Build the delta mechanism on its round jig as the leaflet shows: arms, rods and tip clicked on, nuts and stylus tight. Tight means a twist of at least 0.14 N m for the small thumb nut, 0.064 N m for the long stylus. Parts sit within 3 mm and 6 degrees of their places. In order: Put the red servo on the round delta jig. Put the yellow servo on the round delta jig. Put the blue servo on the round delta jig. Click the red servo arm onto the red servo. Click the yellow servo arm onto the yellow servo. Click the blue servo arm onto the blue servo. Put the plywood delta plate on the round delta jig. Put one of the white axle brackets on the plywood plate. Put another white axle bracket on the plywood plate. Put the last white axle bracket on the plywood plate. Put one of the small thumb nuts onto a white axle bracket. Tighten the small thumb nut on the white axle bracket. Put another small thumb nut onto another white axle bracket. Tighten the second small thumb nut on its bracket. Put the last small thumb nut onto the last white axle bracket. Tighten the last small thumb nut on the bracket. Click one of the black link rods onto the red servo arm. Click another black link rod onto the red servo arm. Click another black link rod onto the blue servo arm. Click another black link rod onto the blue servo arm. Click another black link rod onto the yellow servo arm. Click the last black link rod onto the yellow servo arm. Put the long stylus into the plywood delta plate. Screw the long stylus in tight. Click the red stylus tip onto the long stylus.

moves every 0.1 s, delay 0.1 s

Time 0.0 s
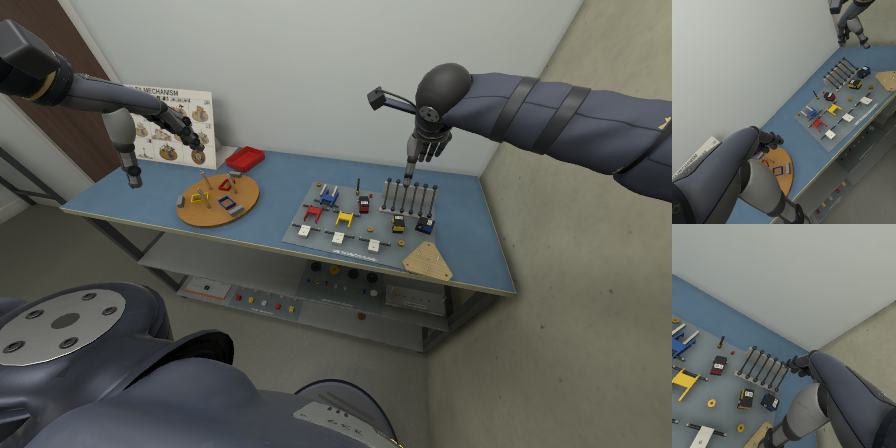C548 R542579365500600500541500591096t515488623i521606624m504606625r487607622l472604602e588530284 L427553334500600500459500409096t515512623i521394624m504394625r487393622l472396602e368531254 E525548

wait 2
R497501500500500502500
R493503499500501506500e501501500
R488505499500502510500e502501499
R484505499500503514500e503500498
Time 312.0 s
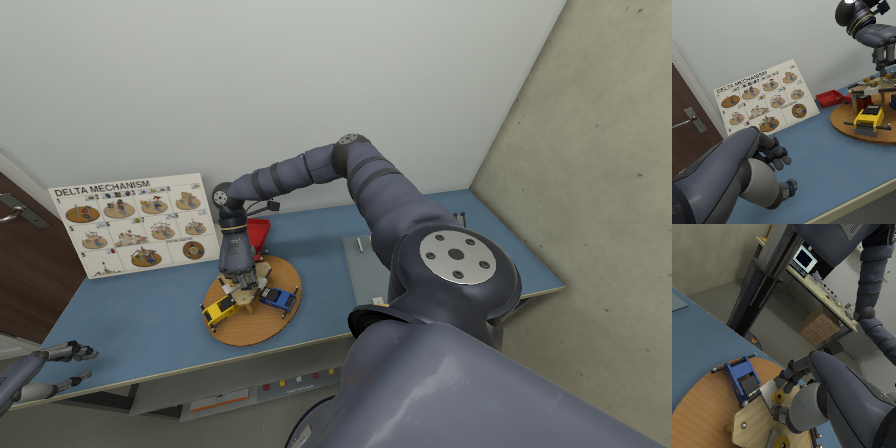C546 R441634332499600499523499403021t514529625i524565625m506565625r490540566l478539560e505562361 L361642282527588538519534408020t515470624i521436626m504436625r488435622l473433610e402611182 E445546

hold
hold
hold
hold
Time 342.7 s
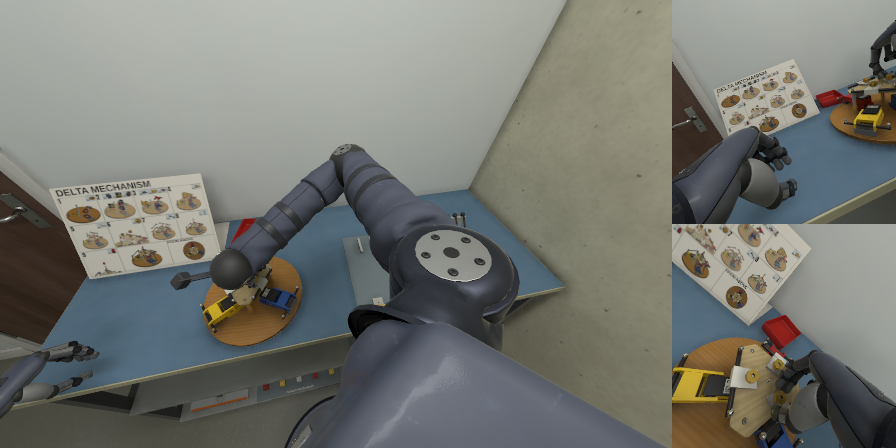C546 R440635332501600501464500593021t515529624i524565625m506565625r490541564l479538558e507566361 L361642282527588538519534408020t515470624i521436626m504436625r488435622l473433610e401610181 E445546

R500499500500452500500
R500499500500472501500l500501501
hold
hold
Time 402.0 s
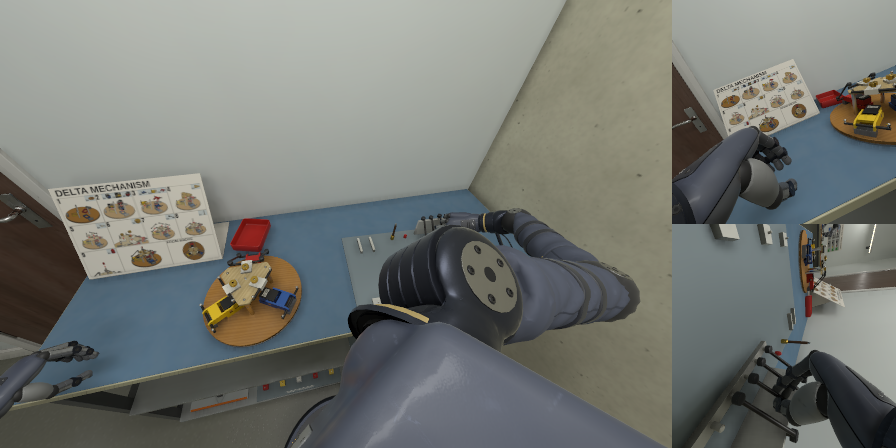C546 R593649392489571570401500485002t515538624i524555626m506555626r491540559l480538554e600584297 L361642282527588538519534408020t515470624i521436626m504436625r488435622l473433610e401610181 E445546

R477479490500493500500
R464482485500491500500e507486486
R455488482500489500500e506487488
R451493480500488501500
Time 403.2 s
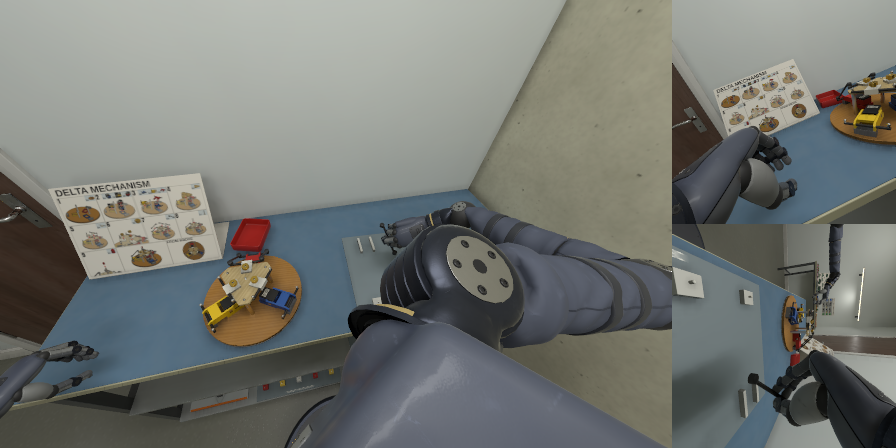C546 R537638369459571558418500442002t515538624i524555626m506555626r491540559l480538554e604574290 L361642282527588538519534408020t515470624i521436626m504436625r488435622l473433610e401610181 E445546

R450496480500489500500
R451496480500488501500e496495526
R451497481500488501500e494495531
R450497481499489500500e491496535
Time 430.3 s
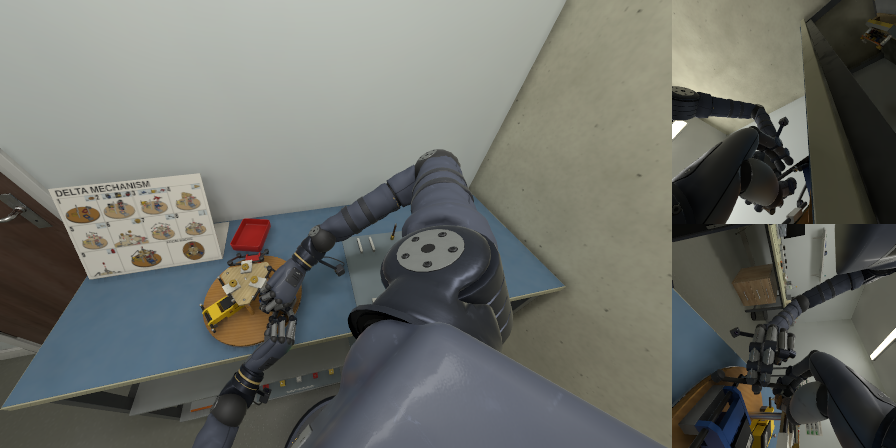C546 R452641317427568492491478403000t516543623i524552625m506551624r491540559l479538554e551569358 L460649315492493599408538495013t515467624i524440626m507440626r490460566l479461560e431631192 E445546

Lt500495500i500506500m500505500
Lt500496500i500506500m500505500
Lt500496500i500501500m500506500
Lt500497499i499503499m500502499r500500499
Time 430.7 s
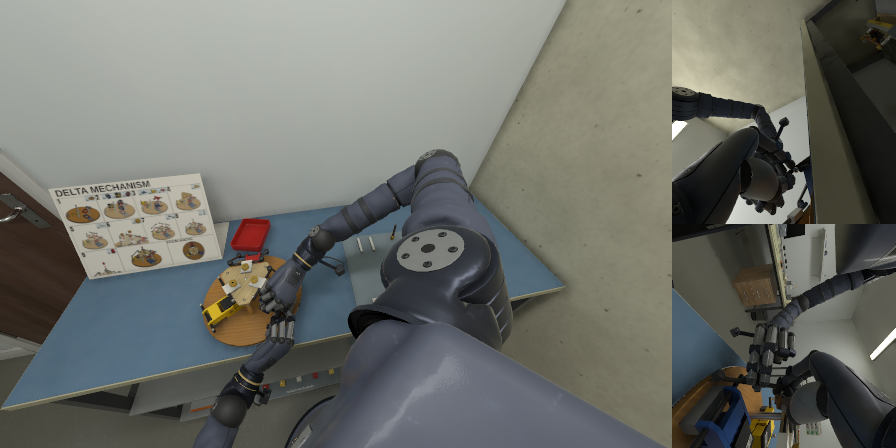C546 R452641317427568492491479403000t516543623i524552625m506551624r491540559l479538554e551569358 L460649314492493599408538495003t515463625i524445626m507445626r490460566l479461560e431631192 E445546

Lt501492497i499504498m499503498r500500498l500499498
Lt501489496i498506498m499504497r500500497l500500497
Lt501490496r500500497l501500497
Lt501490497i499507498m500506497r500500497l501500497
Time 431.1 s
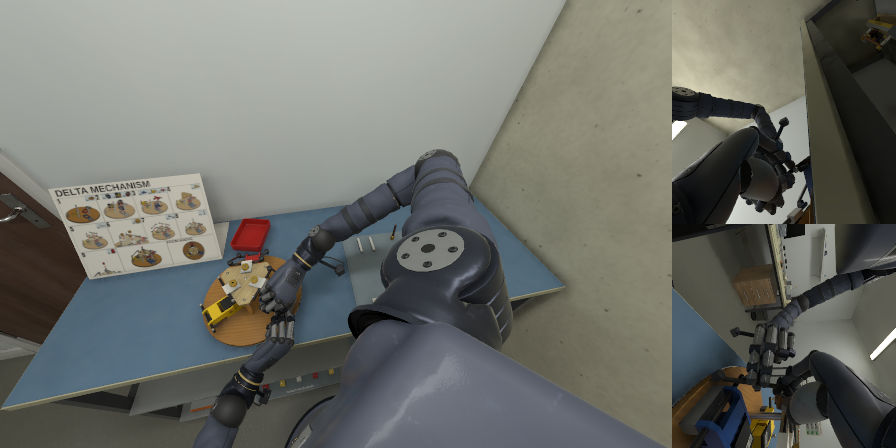C546 R452641317427568492491478403000t516543623i524552625m506551624r491540559l479538554e551569358 L460649314492493599408538495002t515462624i524445626m506445626r490460564l479461558e431631192 E445546

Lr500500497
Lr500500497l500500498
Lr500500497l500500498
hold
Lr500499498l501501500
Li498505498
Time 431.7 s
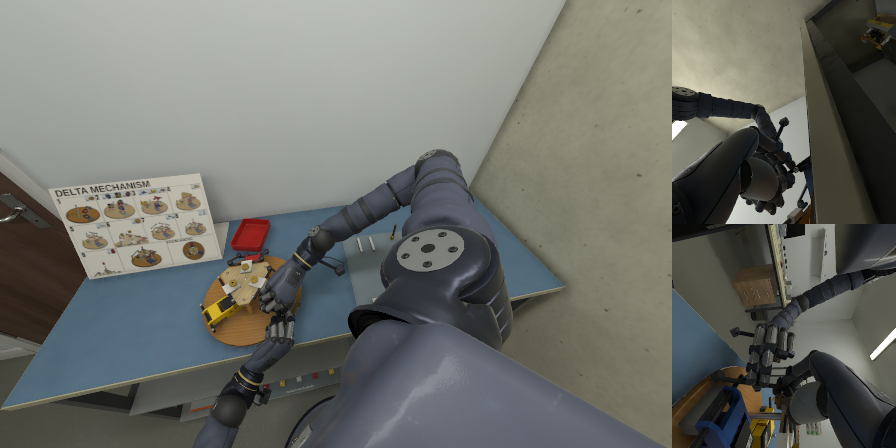C546 R452641317427568492491478403000t516543623i524552625m506551624r491540559l479538554e551569358 L460649314492493599408538495002t515462624i525445626m507445626r490460559l479461554e431631192 E445546

hold
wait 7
Rt499488502i502512501m500512501r499500504l500501503
Rt499484502i500515501m500514501
Rm500515501
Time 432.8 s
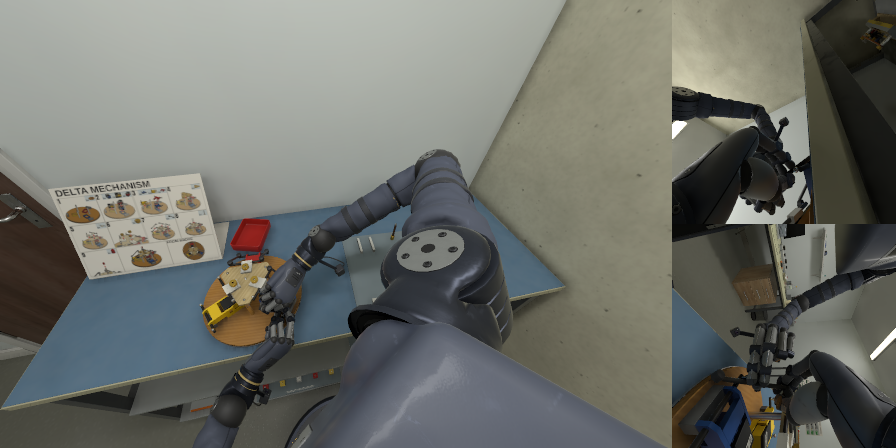C546 R452641317427568492491478403003t515539623i524556625m506556624r490540561l478538556e551569358 L460649314492493599408538495002t515462624i524445626m507445625r490459559l479462554e431631192 E445546

Ri499507500r500500502l501500502
Rr500500502
Rr500500502l501500502
Rr500500502
Rr500500502
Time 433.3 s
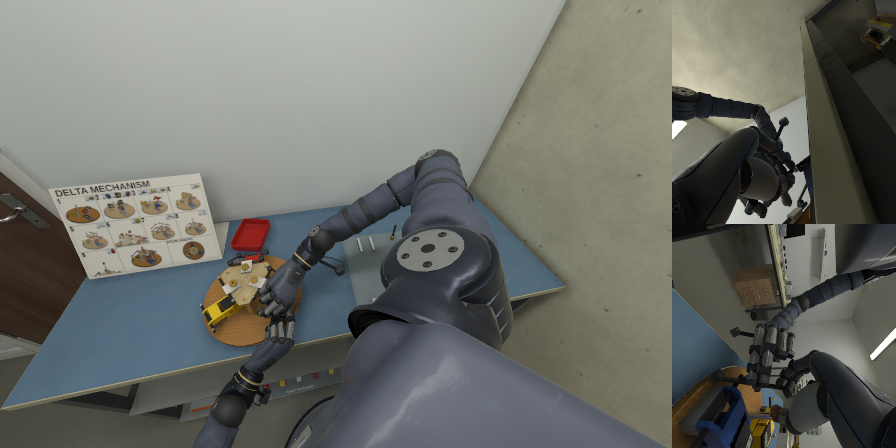C546 R452641317427568492491479403026t515527625i524567626m506568625r490540565l479539559e551569358 L460649314492493599408538495002t515462624i524445626m507446625r490459559l479462554e431631192 E445546

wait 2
R508493501e511498496
R516485503e523491493
R525479509e529483490
R529476517
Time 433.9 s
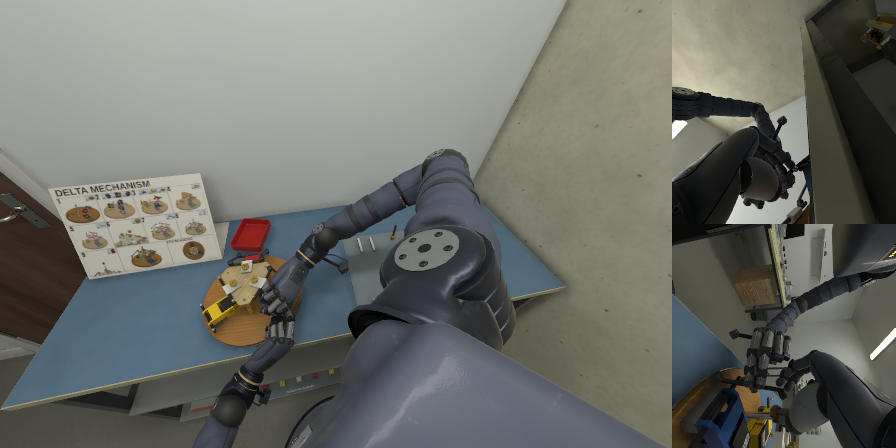C546 R456638318427568492491479403026t515527625i524567626m506568625r490540566l479539559e556567357 L460649314492493599408538495002t515462624i524445626m507446625r490459559l479462554e431631192 E445546

R525481521
R516488521
R509494517
R504497512
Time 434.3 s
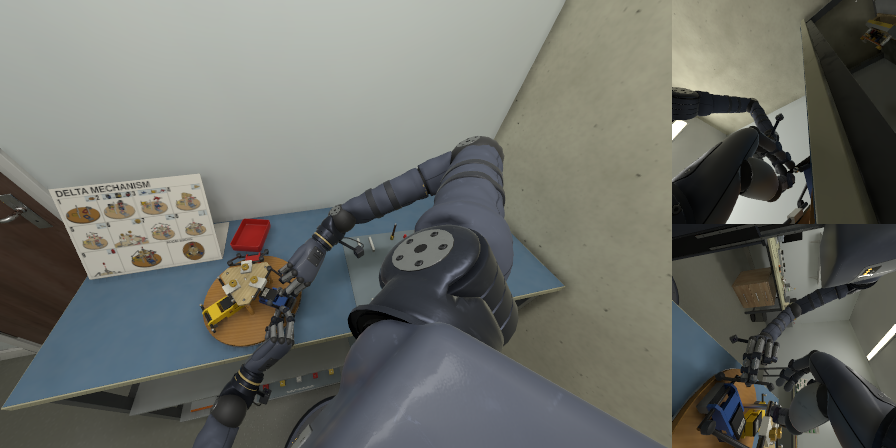C546 R465630326427568492491479403026t515527625i524567626m506568625r490540566l479539559e566558353 L460649314492493599408538495002t515462624i524445626m507446625r490459559l479462554e431631192 E445546

R502499505
hold
hold
hold
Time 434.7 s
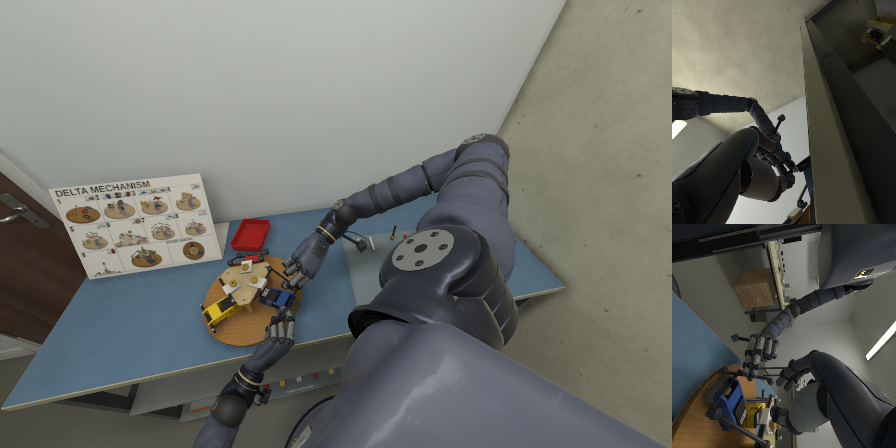C546 R467630329427568492491478403026t515527625i524567626m506568625r490540566l479539559e567557352 L460649314492493599408538495002t515462624i524445626m507446625r490459559l479462554e431631192 E445546

L501495500498499499500
R500500500 L502489500496498498500
R500500500 L501486499492496496500
L499485499488494494500
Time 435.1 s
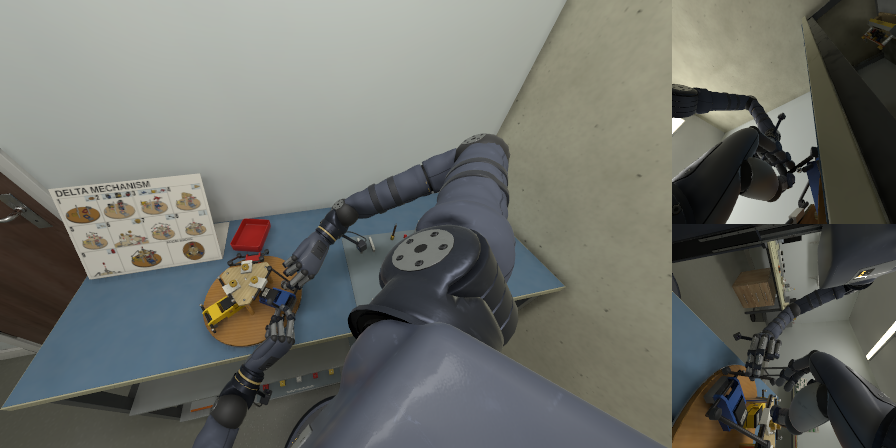C546 R467630329427568492491478403026t515527625i524567626m506568625r490540566l479539559e567557352 L460647314490496599408539492002t515462624i524445626m507446625r490459559l479462554e431631191 E445546

L497485500486493493500
L495487500486493493500
L493488501487493493500
L491490502487493494500
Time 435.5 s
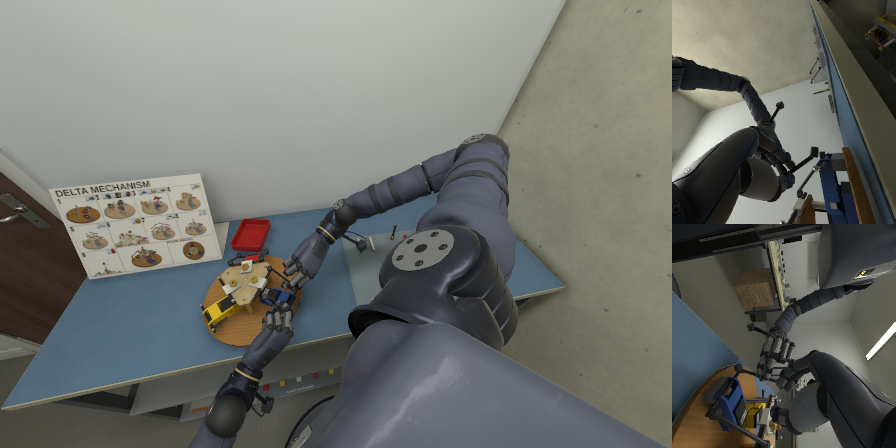C546 R467630329427568492491478403026t515527625i524567626m506568625r490540566l479539559e567558352 L459642314481517597414545475002t515462624i524445626m507446625r490459559l479462554e428630186 E445546

L490493502486494493500
L490496502487494493500
L491498503489494495500
L493500503491495496500
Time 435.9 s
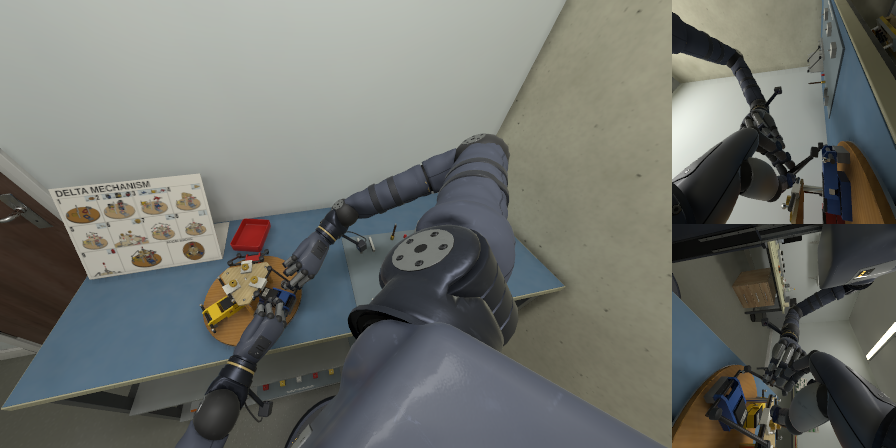C546 R467630329427568492491478403026t515527625i524567626m506568625r490540566l479539559e567558352 L454640315475538589422546458002t515462624i524445626m507446625r490459559l479462554e423627187 E445546

L495502502494497497500
L496503501
hold
L499500500500500500500
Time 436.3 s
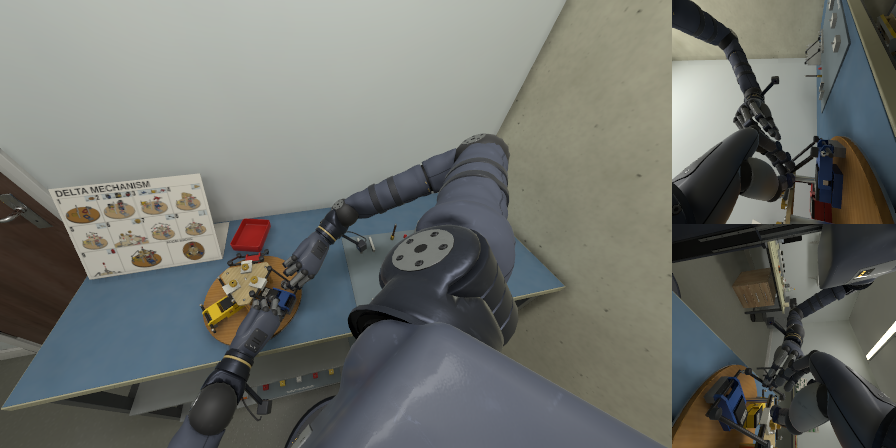C546 R467630329427568492491478403026t515527625i524567626m506568625r490540566l479539559e567558352 L452641316472547584426545450002t515462624i524445626m507446625r490459559l479462554e422627188 E445546

hold
L500500500
hold
hold
L500501499502501497500
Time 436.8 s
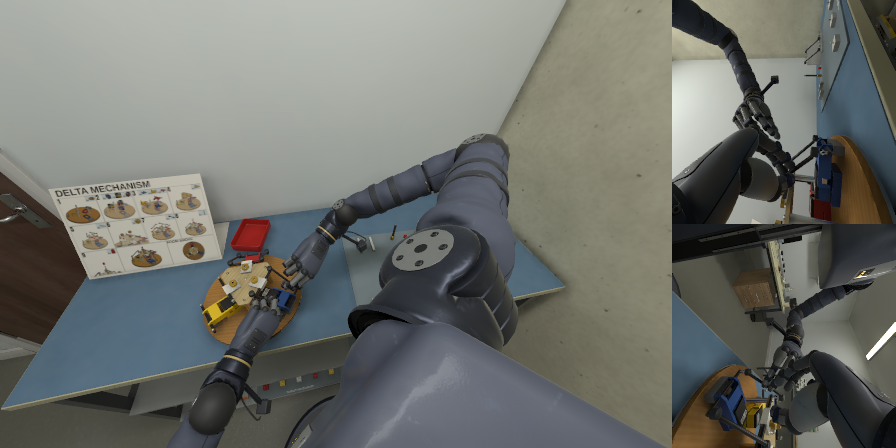C546 R467630329427568492491478403026t515527625i524567626m506568625r490540566l479539559e567558352 L452641316472547584426545450002t515462624i524445626m507446625r490459559l479462554e421626188 E445546

L499502498504502495500
L499502498503502496500
L499502499
L500503500
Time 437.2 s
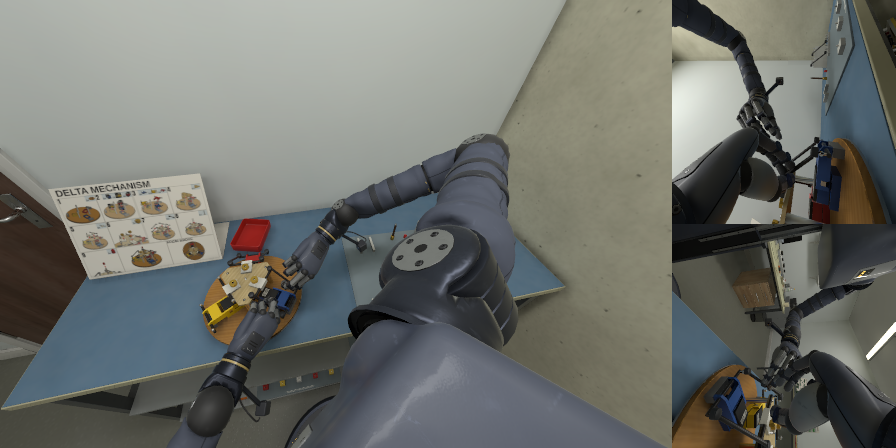C546 R467630329427568492491479403026t515527625i524567626m506568625r490540566l479539559e567558352 L452641315477546586427551454002t515462624i524445626m507446625r490459559l479462554e421626187 E445546

L500506500
L500505500
L500503500
hold
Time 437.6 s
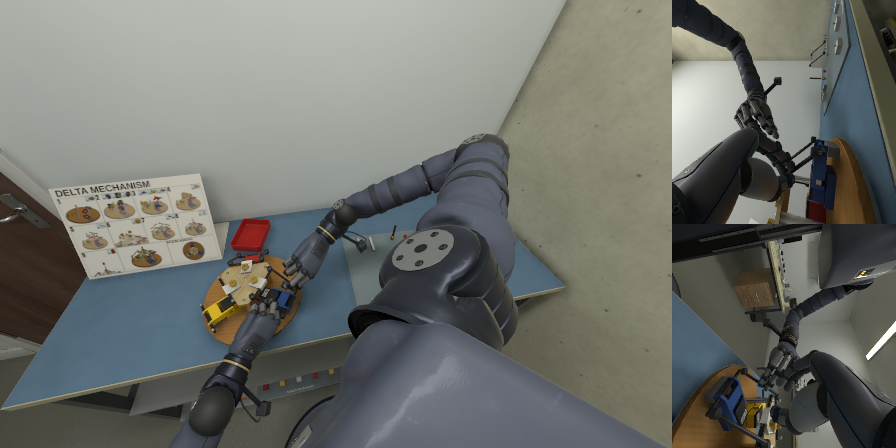C546 R467630329427568492491478403026t515527625i524567626m506568625r490540566l479539559e567558352 L451643315477546586427551454002t515462624i524445626m507446625r490459559l479462554e422627187 E445546

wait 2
Lt500495499i499503499m500503499
Lt501500500i500500501m500501500
Lt500501500i500498500m500498500
Lt500503500i500497500m500497500
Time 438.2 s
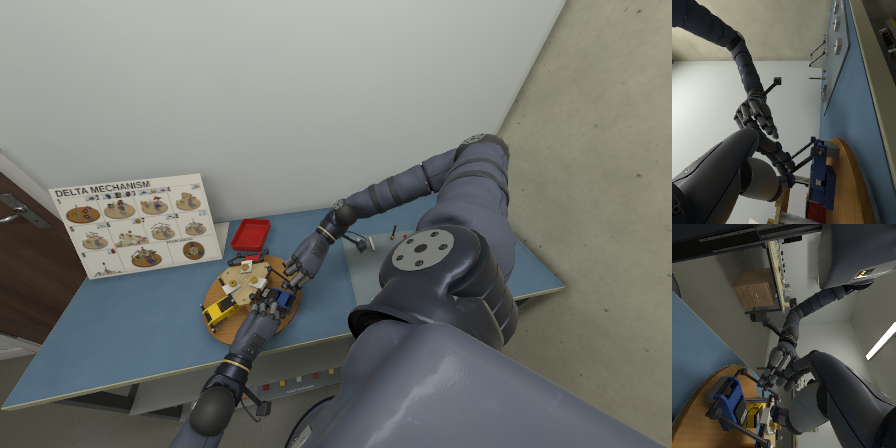C546 R467630329427568492491479403026t515527625i524567626m506568625r490540566l479539559e567558352 L451644315477546586427551454003t515463625i524444627m507445626r490459559l479462554e422627187 E445546

Lt500504499i500495499m500496499
Lt500506500i500493500m500493500r500500502l500500501
Lt500504500m500495500r500500503l500500503
L500500500t500502500i500497499r500500504
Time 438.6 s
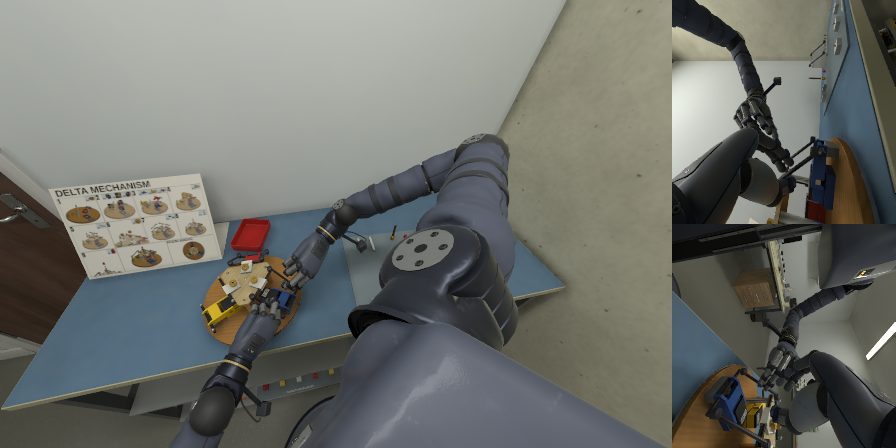C546 R467630329427568492491478403026t515527625i524567626m506568625r490540566l479539559e567558352 L451644315477546586427551454014t515468624i524439626m507439625r491460560l479462555e422627187 E445546

Li500500499m499499500r499500504
Ll500500502
Lr500500502
Lr500500502
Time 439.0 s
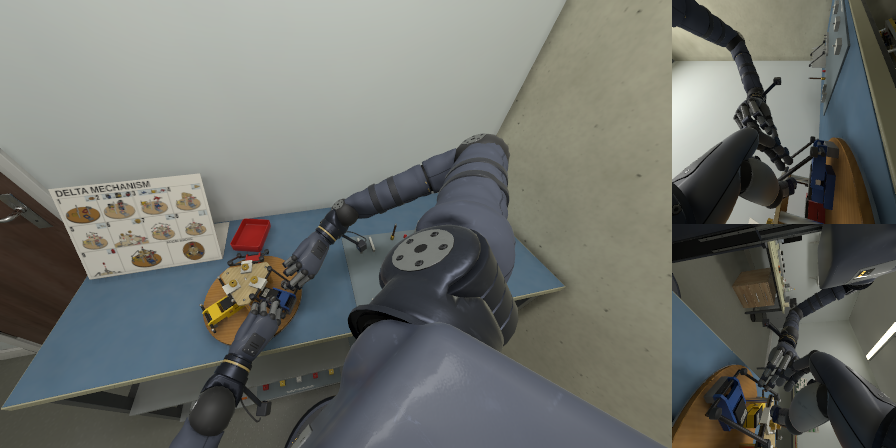C546 R467630329427568492491479403026t515527625i524567626m506568625r490540566l479539559e567558352 L451644315477546586427551454016t515469624i524438625m506437625r490460564l479462558e422627187 E445546

Ll500499501
hold
Lr500500501
Rt500506500i500494500m500495500 L501499498
L502497495
Rm500495500 L502495490
Rt500503499i500498499m500499500 L502492484499500499500
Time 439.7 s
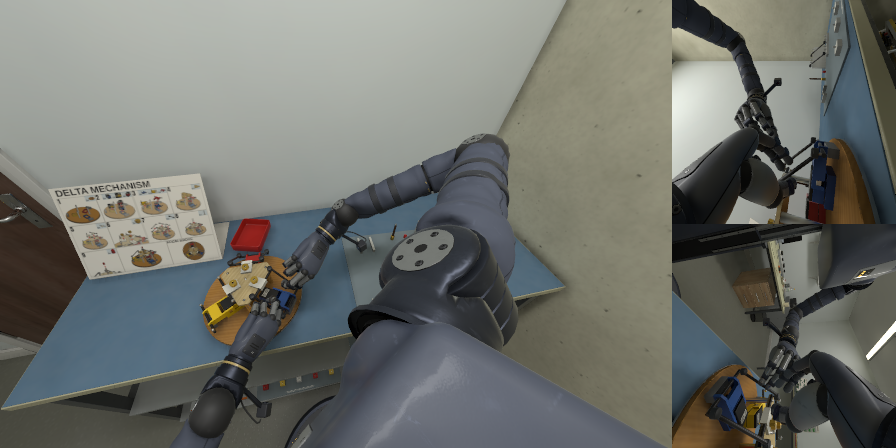C546 R467630329427568492491478403018t515531625i524563626m506564625r490540566l479539559e567558352 L452643315477546586427551454016t515469624i524438625m506437625r490460566l479461559e422627186 E445546

Rt501507498i500496499m500497499r500501498l500501499 L502487475498497497500
Rt501500500i500499500m500498500r500501500l500500501 L500483467496491493500
Rt500499500l500500501 L495483464495488491500
Rr500500501l500500501 L488485467495487490500
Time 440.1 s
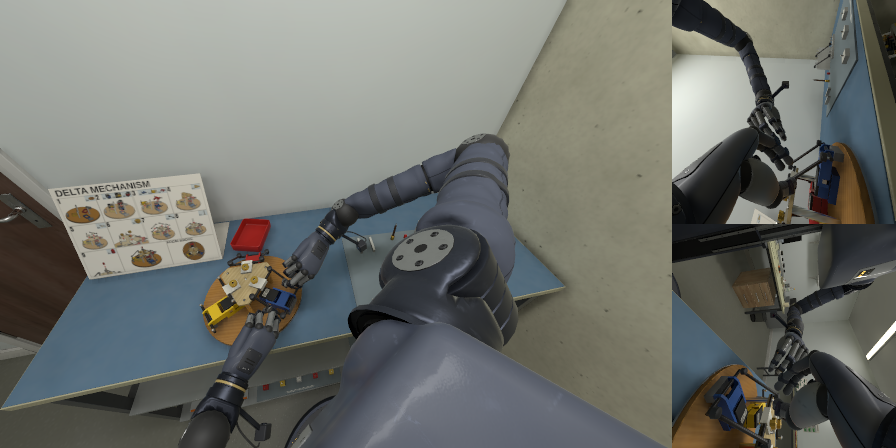C546 R467630329427568492491478403009t515536623i524559625m506561625r490541565l479539559e567558352 L453638304475550583433553448016t515469624i524438625m506437625r490460566l479461559e426627176 E445546

Ri500501500 L481488472495486489500
L475491476495486489500
L471493479496487488500
L467494481496487488500
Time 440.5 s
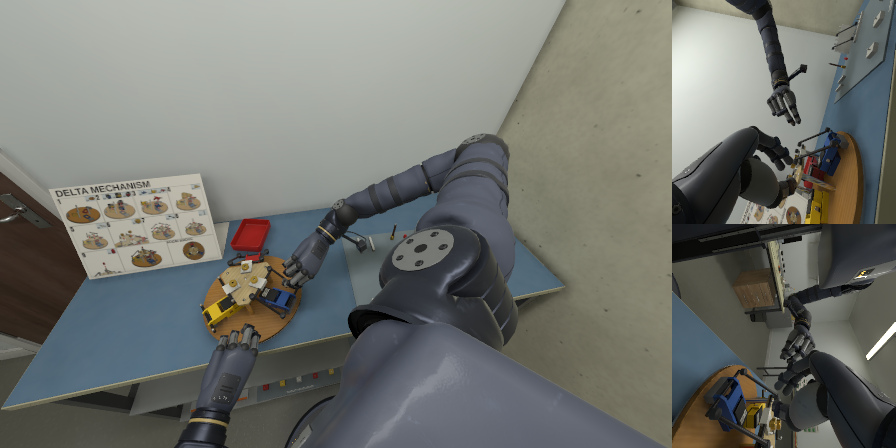C546 R467630329427568492491478403012t515533624i524560625m506561625r490541566l479539560e567558352 L444633291468560573454557432016t515469624i524438625m506437625r490460566l479461559e435628162 E445546

L463496483496488488500
L460498486496489487500
R497501497 L456500489496489486500
R492504490 L453502491496490485500
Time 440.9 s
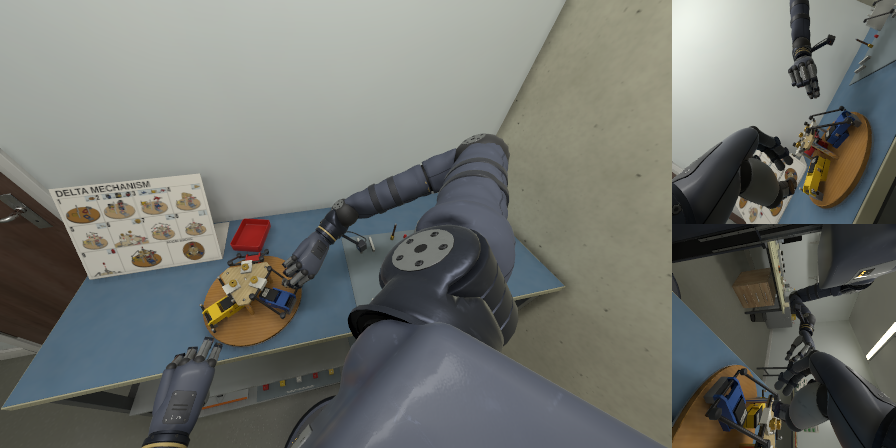C546 R467630329427568492491478403013t515533624i524561625m506561625r490541566l479539560e567558352 L429632283469571563479560423016t515469624i524438625m506437625r490460566l479461559e435625156 E445546

R484508482501501500500 L451504492496492485500
R477512476502502500500 L448505494496494484500
R475514477502502500500 L446505496496496484500e460476500
R478514483502501500500 L446506498496498484500e456470502
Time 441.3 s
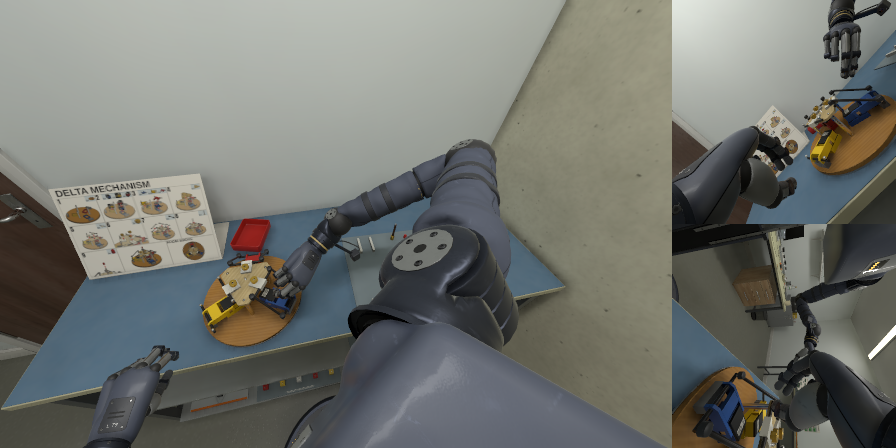C546 R460633322427568494490480403013t515533624i524561625m506561625r490541566l479539560e562562354 L408633279479581555502557418016t515469624i524438625m506437625r490460566l479461559e423619154 E445546

R484512490501501500500 L450507500496500484500
R490508496501501500500 L454506501496501486500
R495505499e497508500 L457506501495501487500
R498502500e500507499 L458507502495502488500e477482517
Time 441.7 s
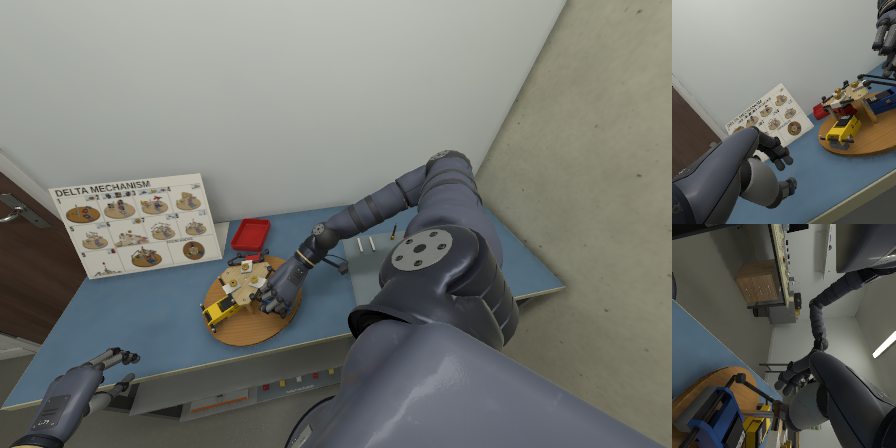C546 R453638317427568496488482402013t515533624i524561625m506561625r490541566l479539560e556568356 L387637279498587550515550415016t515469624i524438625m506437625r490460566l479461559e404604156 E445546

Re501504499 L458507504495503488500e488499524
L462507505496504488500e492505529
L466507506496504489500
L472506505496504491500
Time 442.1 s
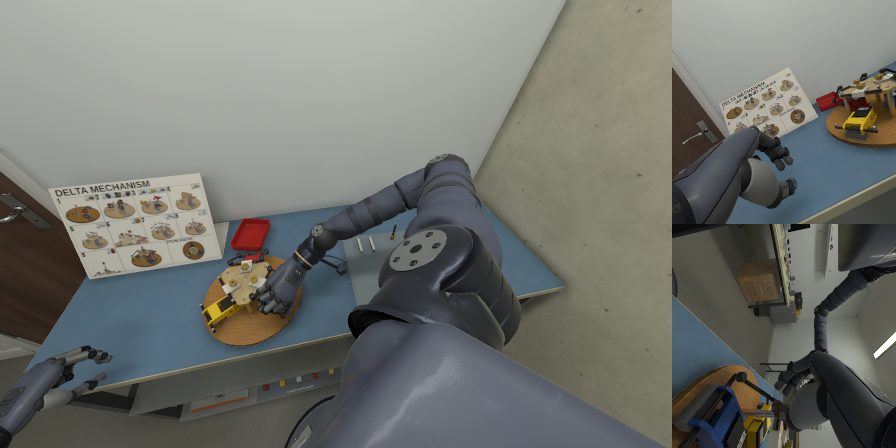C546 R453638317427568497488482402013t515533624i524561625m506561625r490541566l479539560e556570356 L370640280516589543520540410016t515469624i524438625m506437625r490460566l479461559e397600165 E445546

L481504504497502495500
L489502502498501497500
hold
hold
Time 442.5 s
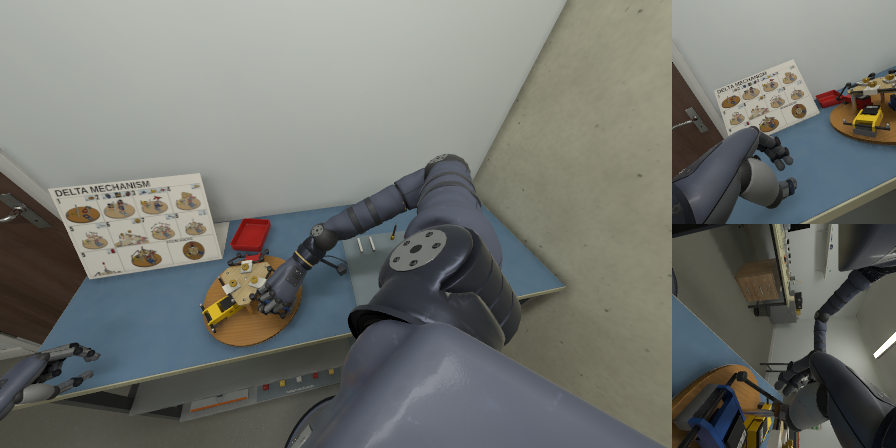C546 R453639317427568497488482402013t515533624i524561625m506561625r490541566l479539560e556570356 L361642281527588538519534408016t515469624i524438625m506437625r490460566l479461559e394600175 E445546

hold
L500501500
hold
R502501499
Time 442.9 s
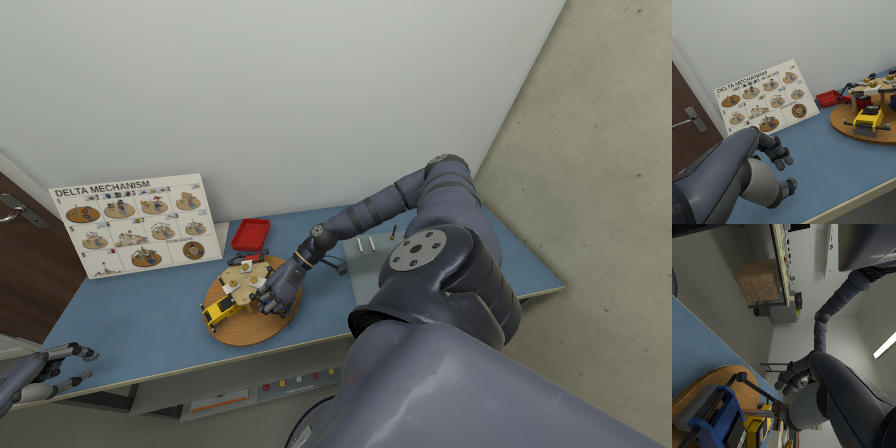C546 R453639317427568497488482402013t515533624i524561625m506561625r490541566l479539560e556570356 L361642282527588538519534408016t515469624i524438625m506437626r490460566l479461559e394600176 E445546

R504501498
R504501498
R503501498e505504497
R502501498
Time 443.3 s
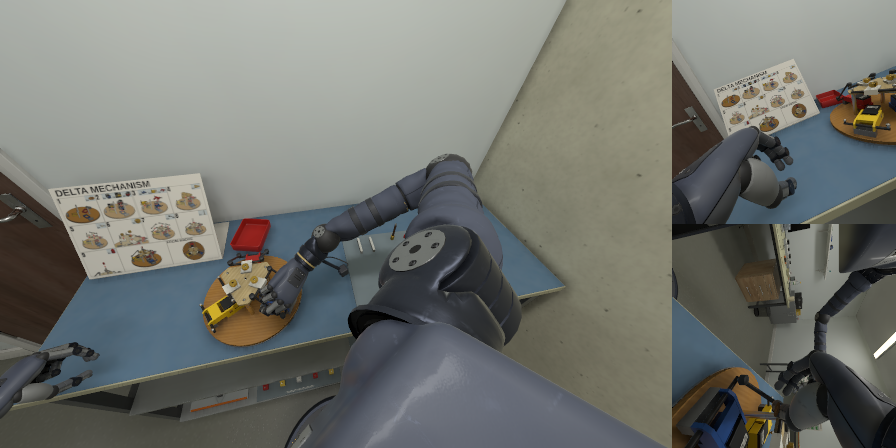C546 R454639317427568497488482402013t515533624i524561625m506561625r490541566l479539560e557570356 L361642282527588538520534408016t515469624i524438625m506437626r490460566l479461559e394600176 E445546

hold
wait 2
R500501501t500504500i500495500m500495500
hold
R500501501i500495500m500495500
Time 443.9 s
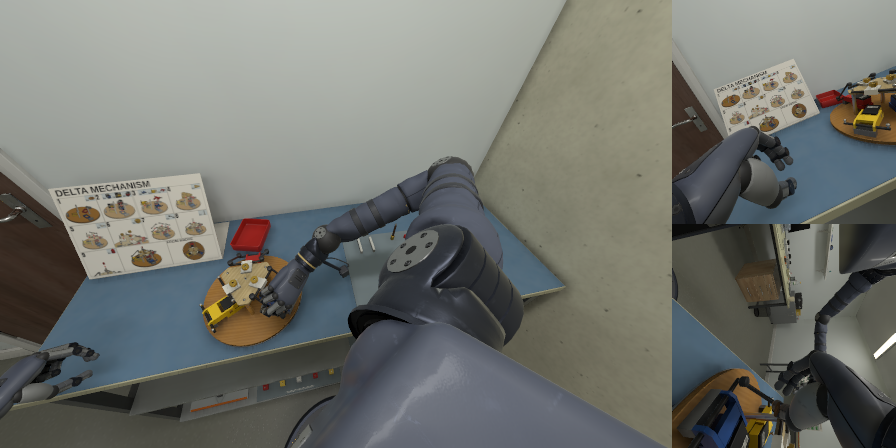C546 R454640316427568497488482402011t515534624i524560625m506560625r490541566l479539560e558571355 L361642282527588538520534408016t515469624i524438625m506437625r490460566l479461559e394600176 E445546

R500501500t500503500i500495500m500495500e503504498
R500502500t500503500i500495500m500495500e502507497
R500502500i500495500
R500501500t500503501m500497500
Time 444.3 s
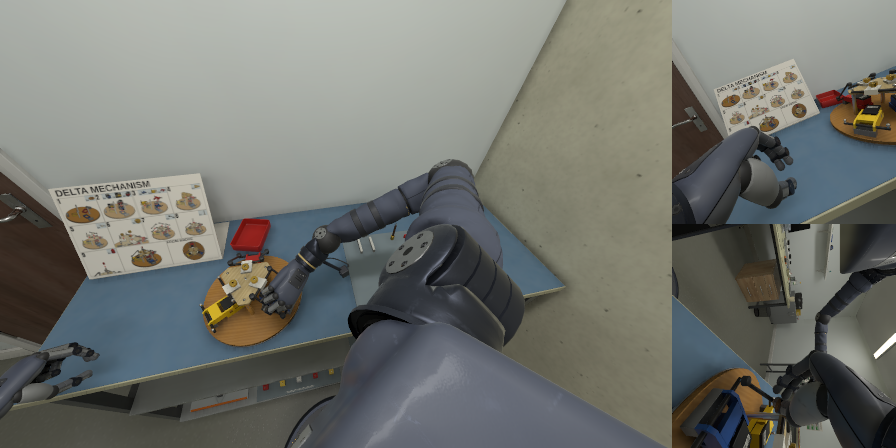C546 R454640316427568497488482402000t515538624i524553626m506553625r490541566l479539560e558573354 L361642282527588538520534408016t515469624i524438625m506437625r490460566l479461559e394600176 E445546

R500502500t500503501
R500503500t500503500m500499500
R499503500t500505498i499497499m500498499l500500499
R499504500t500506497m500497498r500500498l500500498
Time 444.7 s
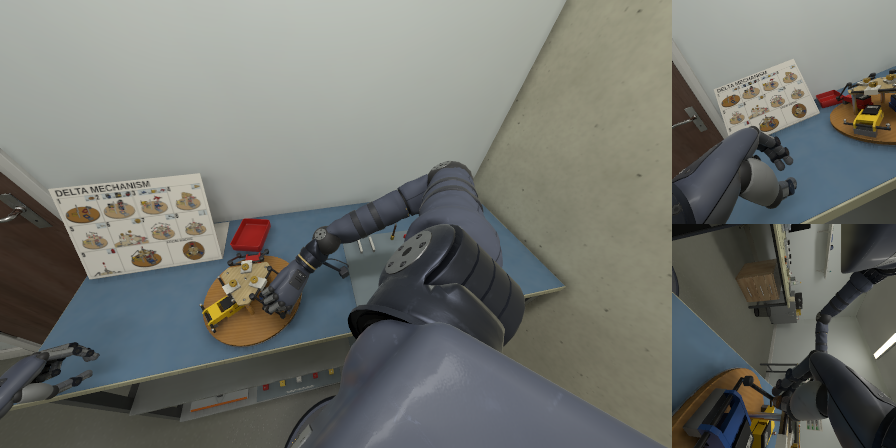C546 R454641316427568497488482402000t515540625i524551626m506551626r490541566l479539560e558573354 L361642282527588538520534408016t515469624i524438625m506437625r490460566l479461559e394600176 E445546

R500506500t500505498r500500497l501500497e501508497
R500507500t500504499m500498499r500500497e501509497
R500508501t501507498i499494498m500495498r500500497l501500497e500509497
R499510501r500500497
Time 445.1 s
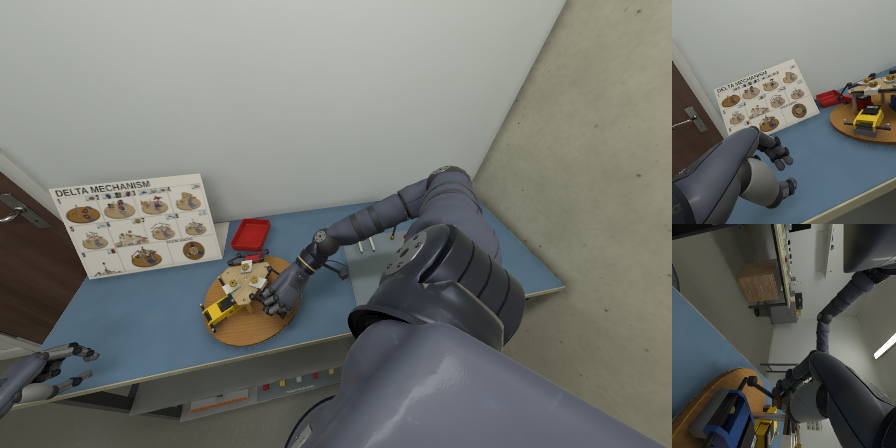C546 R454643316426568497488482402000t514541624i524550626m506551625r490541563l479539557e558576354 L361642282527588538520534408016t515469624i524438625m506437625r490460566l479461559e394600176 E445546

R498512501l500501498
R497513502m499495498r500501498
R497514503l500501499e498511497
Re499511497
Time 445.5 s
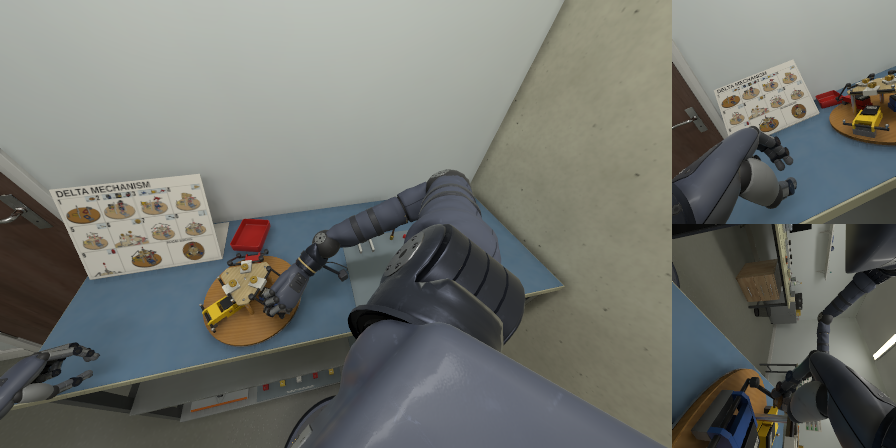C545 R453644317426567496488482402000t513541624i524548625m507550625r490541560l479540555e558578354 L360642282527588538519534408016t515469624i524438625m506437625r490460566l479461559e393601176 E445546

hold
hold
hold
R497504503
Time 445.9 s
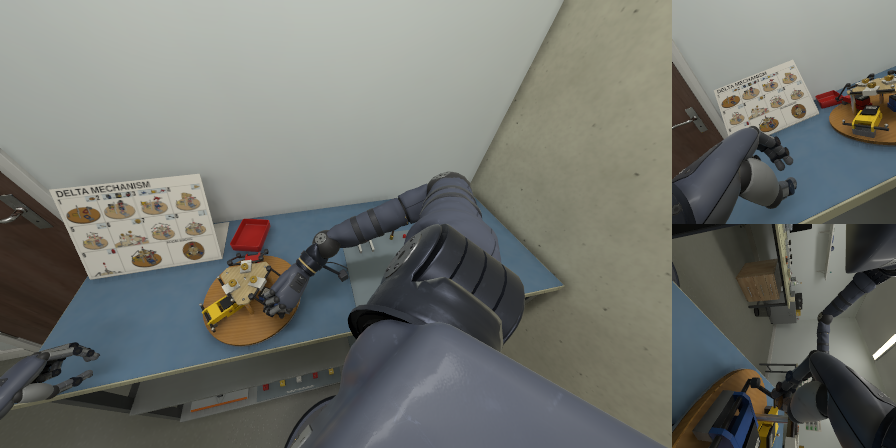C545 R453644317426567497488482402000t512541624i524548625m506550625r490541560l479540554e558579353 L360642282527588538519534408016t515469624i524438625m506437625r490460566l479461559e393601177 E445546

R498496502
R498489502
R500483501
R502487499t501504499i499500500m500498499
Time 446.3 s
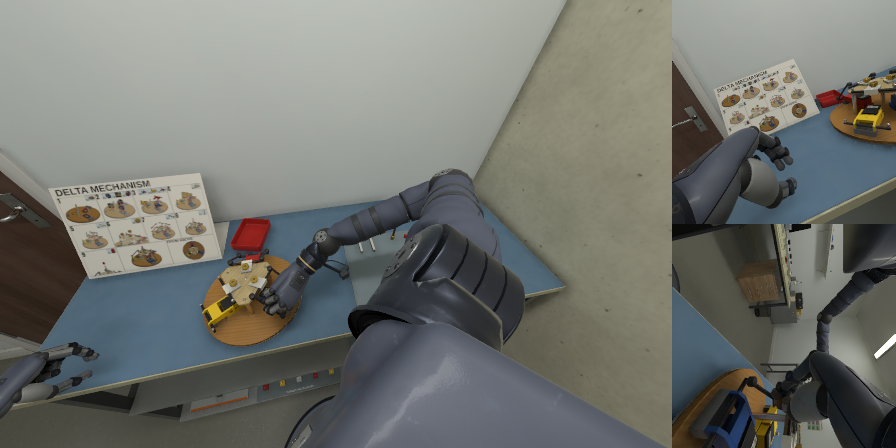C546 R454642316427568497488482402000t514542624i524547625m506550625r490541560l479540554e560576353 L361642282527588538520534408016t515469624i524438625m506437625r490460566l479461559e394600175 E445546

Rr500500501l500500501
Rt501505498
R499500500t502507498i499499499m499497498
Ri499498499
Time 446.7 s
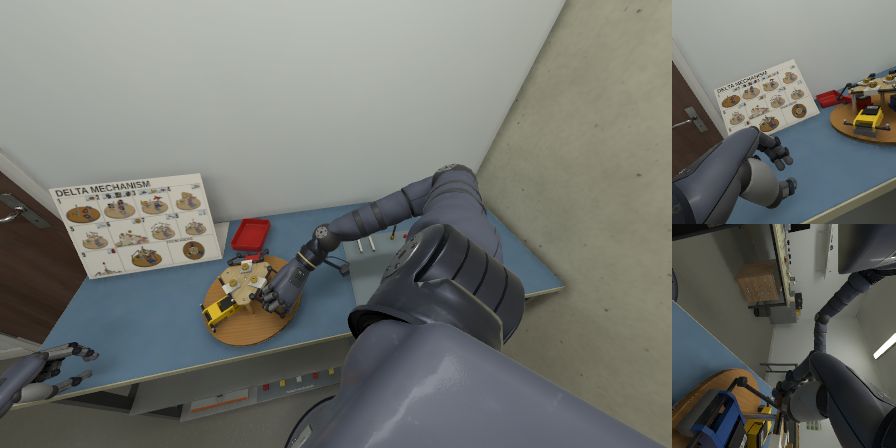C546 R454639317427568497488482402000t514541624i523549625m507550626r490541561l478540555e560574353 L361642282527588538520534408016t515469624i524438625m506437625r490460566l479461559e394600176 E445546

R500500500t502508498m499496498r500501498l500500499
Rt502505499i500500499m500498499l500501498
Rt502503499i501501500m500499499r500500499l501500499
Rt501502499i501502500r500499502l501499501
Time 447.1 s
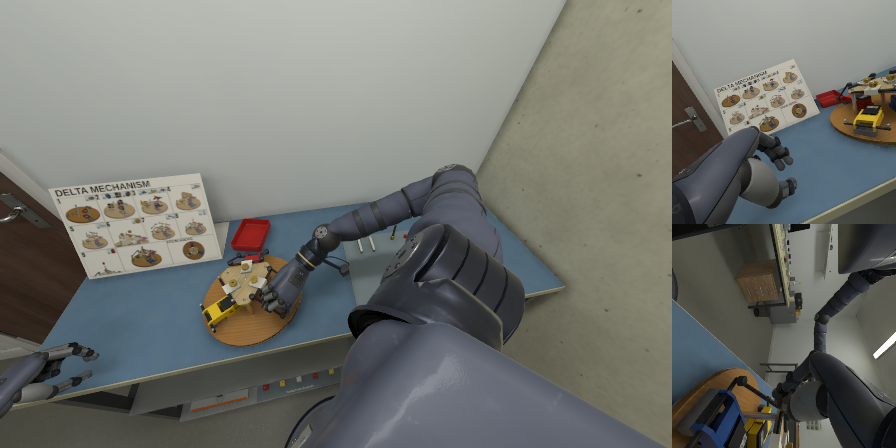C546 R454639316427568497488482402000t514541624i523547625m506550625r490542559l478541554e560574353 L361642282527588538520534408016t515469624i524438625m506437626r490460566l479461559e394600176 E445546

R501501500l501499503
Rr500499503
Rt501504498
Rr499500500
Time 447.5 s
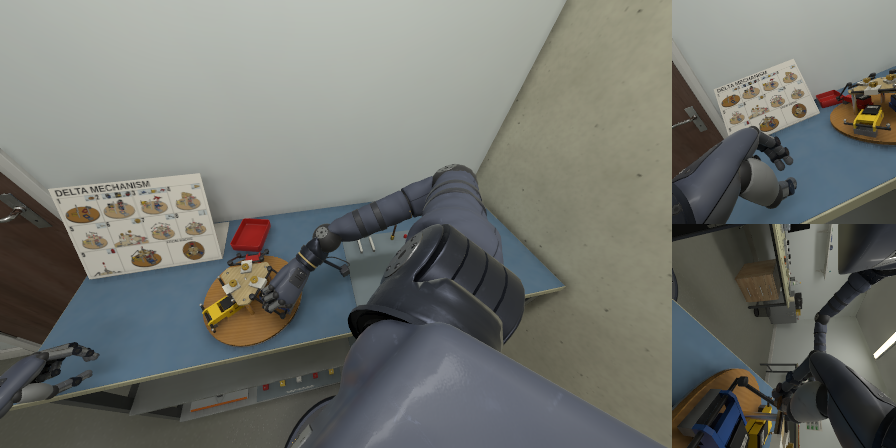C546 R455639316427568497488482402000t514540624i523547625m506550625r490541562l479540556e561574353 L361642282527588538520534408016t515469624i524438625m506437625r490460566l479461559e394600176 E445546

Rm500498499l500500499
R503496502500502500500t501503500i501504501m500499500
R510489505501504499500t501497500i500504500m500504500r500500501l500499501
R513487507501505499500t501492500i502514502m500510500r500499503l500500502
R511492505500504500500t501490500m500511500r500500504l500500502
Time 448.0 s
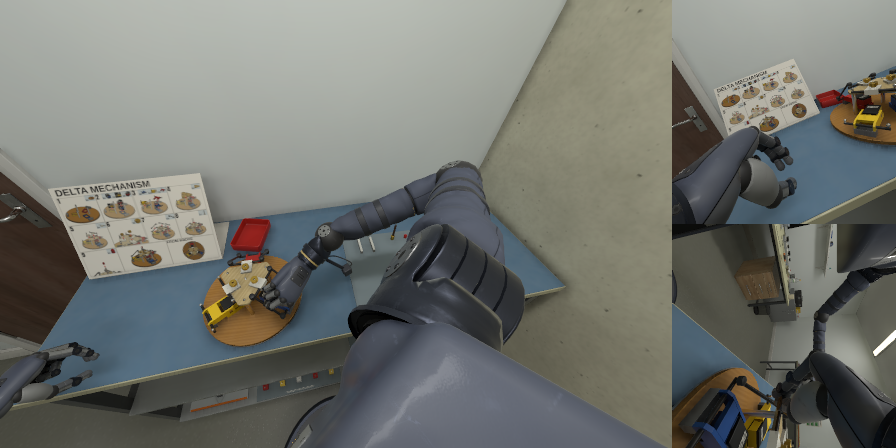C546 R457637318427568499485483403000t514540624i523548625m506551625r490541562l479540556e563571353 L361642282527588538520534408016t515469624i524438625m506437626r490460566l479461559e394600175 E445546

R508498504500503500500i501513500r500500502l500500502
R507500504r500500502
R507499505500502499500t501500500i499502499
R508499504500502499500l501500501
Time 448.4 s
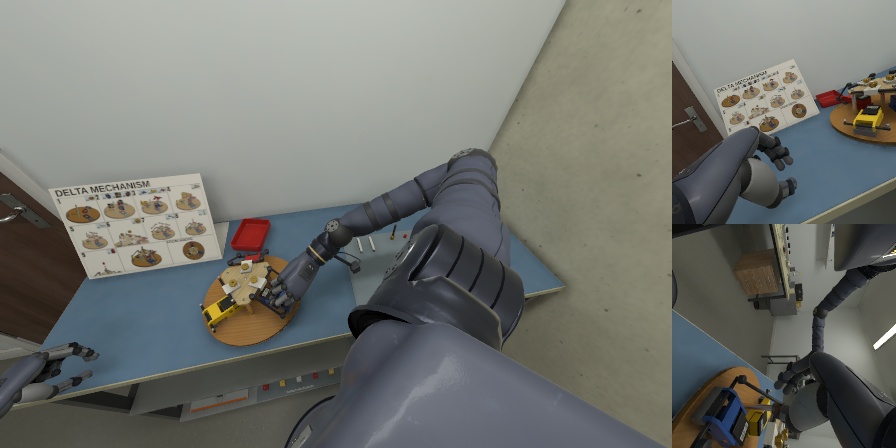C546 R461635320427569503480483403016t514531624i524562626m506562625r490540565l478540559e566565352 L361642282527588538520534408016t515469624i524438625m506437625r490460566l479461559e394600176 E445546

R508499504501502500500
R507499504501502500500
R507499504500502500500
R507499504500502500500
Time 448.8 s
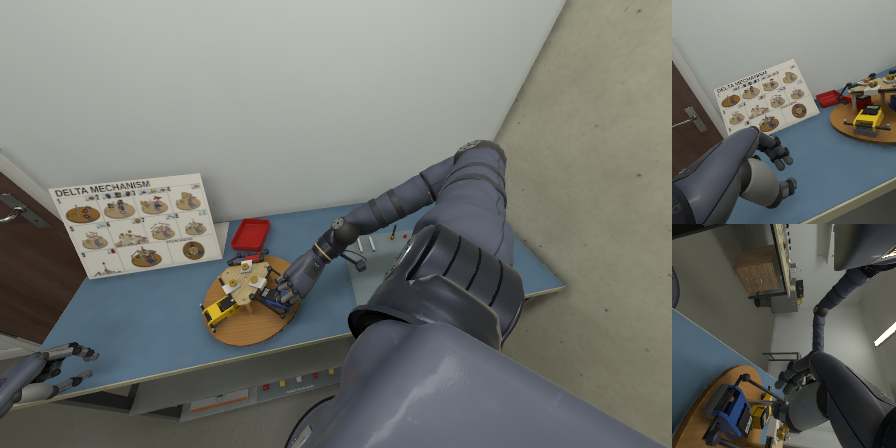C546 R464634322428569506477484404015t515532624i524562625m506562625r490540566l479540559e567560352 L361642282527588538520534408016t515469624i524438625m506437625r490460566l479461559e394600176 E445546

R508499504500502499500
R508499504500502499500
R508499504500502500500e504491498
R508499505501503500500e507494495
